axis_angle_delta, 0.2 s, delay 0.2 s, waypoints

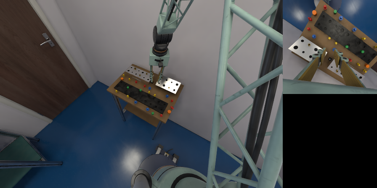R 568 441 1041, 0 -1 -100, -45 89 -1, 37. Base. Head 32 56. Camera 40 248 1647, 48 29 -83, 52 -85 0

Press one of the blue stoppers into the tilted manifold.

position: -0.4 3.8 -3.5; rotation: 0.17 -0.10 0.98 4.9; gripper: 2.8
base: 0.0 0.0 0.0
